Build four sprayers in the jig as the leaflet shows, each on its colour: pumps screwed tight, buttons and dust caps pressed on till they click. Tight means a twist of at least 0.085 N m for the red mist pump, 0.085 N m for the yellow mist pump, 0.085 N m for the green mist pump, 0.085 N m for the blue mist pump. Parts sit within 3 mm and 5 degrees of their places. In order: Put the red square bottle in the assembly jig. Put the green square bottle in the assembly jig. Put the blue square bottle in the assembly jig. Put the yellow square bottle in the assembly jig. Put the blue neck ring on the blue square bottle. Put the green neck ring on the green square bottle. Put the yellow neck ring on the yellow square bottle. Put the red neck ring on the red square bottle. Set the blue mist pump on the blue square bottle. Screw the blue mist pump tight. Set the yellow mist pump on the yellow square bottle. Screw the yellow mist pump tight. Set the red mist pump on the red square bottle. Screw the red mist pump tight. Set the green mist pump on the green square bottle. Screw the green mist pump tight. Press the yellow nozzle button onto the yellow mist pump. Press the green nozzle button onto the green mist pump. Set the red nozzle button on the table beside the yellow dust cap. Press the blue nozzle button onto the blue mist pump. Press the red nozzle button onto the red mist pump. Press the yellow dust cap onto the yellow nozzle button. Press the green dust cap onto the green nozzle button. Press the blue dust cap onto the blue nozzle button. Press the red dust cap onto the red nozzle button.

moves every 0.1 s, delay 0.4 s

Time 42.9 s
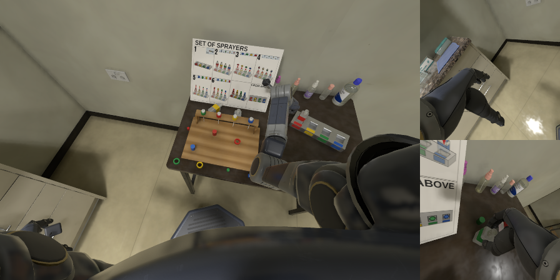C562 R587670378500600501585500553027t515526624i524569625m506569625r490540561l480539555e543624288 L387645244500600500580500440096t515512623i521394624m504394625r487393622l472396602e476624219

R516456491499494500500t502514496i499492498m499493497
R527460488499493500500t502513497m499493498r499501499
R535467485500493500500t502520494i498489497m499490496r499502499l500501500
R542480481500493500500t503531489i498484495m499485494
R546491480500493500500t503535486i498482494m499483493l500501500
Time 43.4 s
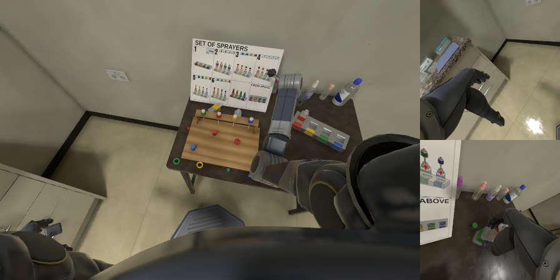C562 R590652377500600501581499559029t515525624i524569625m507569625r490541557l479540552e545622290 L387645244500600500580500440096t515512623i521394624m504394625r487393622l472396602e476624219

R546500478500493500500t504538484i498480494m500482493l500501499
R545506477500493500500m500482493
R545511478500493500500
R544514480501493500500t503534486i498482494m499483493
R540521481501493500500t502530490i498484496m499486495
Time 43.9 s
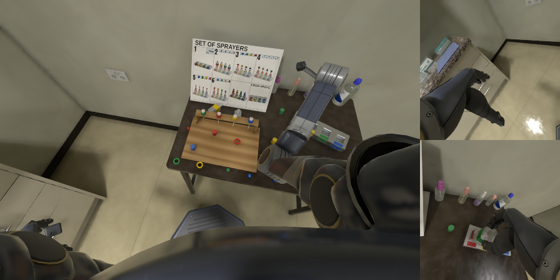C562 R612640368500600501572500569028t516525624i523568625m505568624r490542556l478541552e553621293 L387645244500600500580500440096t515512623i521394624m504394625r487393622l472396602e475624219

R534526482500493499500t502525492i498487496m499488496
R523528487500495499500t501522494i498488497m499489497
R512527492500497499500t501519495i499490497m500491497
R504521496t501517496i499491498m500492498
R500513499501500500500
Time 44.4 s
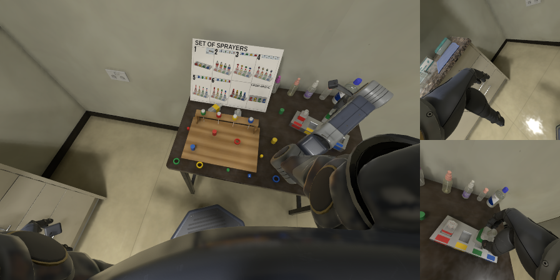C562 R636649357499600501562500578028t515526624i524569625m506569625r490543556l478542551e563620292 L387645245500600500580500440096t515512623i521394624m504394625r487393622l472396602e475624219

R499506499t502521494i499490498m500491497
Rt502524493i499489497m500489496
Ri499488497
Rt502523493m499489496
hold
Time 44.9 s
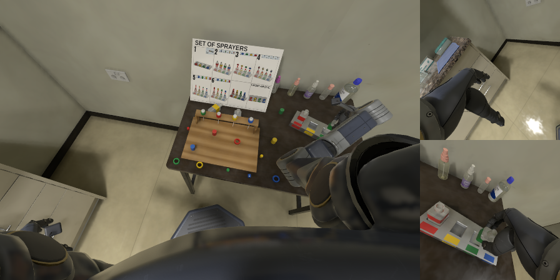C562 R641661355499600501559500581029t515525624i524568625m506569625r490543556l478542551e564621290 L387645245500600500580500440096t515512623i521394624m504394625r487393622l472396602e475624219

R499499499500499499500
hold
R499501499501499500500
R500503499
R500504499
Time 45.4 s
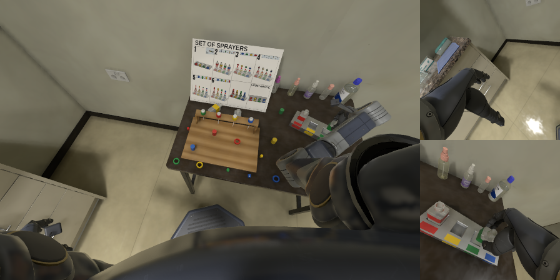C562 R641661355500600501559499581028t515525624i524568625m506569625r490543556l478542551e564621290 L387645245500600500580500440096t515512623i521394624m504394625r487393622l472396602e475624219

R500504500
R499504500
R499504499
R499504499
R500504499
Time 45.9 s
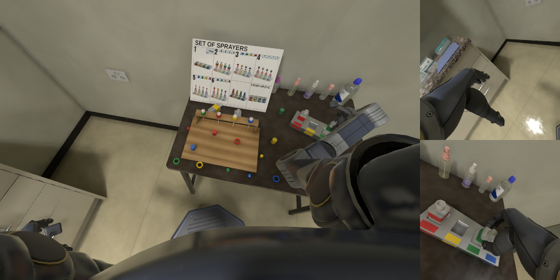C562 R641663355500600502558499582028t515525624i524568625m506569625r490543556l478542551e564621289 L387645245500600500580500440096t515512623i521394624m504394625r487393622l472396602e475624219

R500504499
R500504499
R500504499
R500503499
R499501499
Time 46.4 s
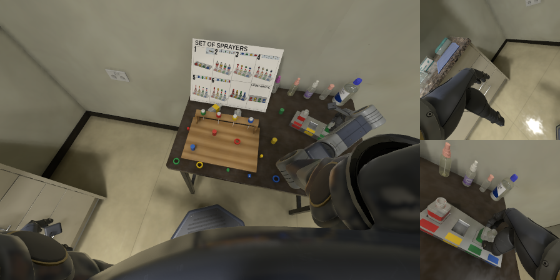C562 R641666355500600502558499582028t515525624i524568625m506569625r490543556l478542551e564621289 L387645245500600500580500440096t515512623i521394624m504394625r487393622l472396602e475624219

hold
hold
Rt502518495i499491498m500492497
R500500499t501506499i499497499m500497499
Rt500499500i500501500m500501500
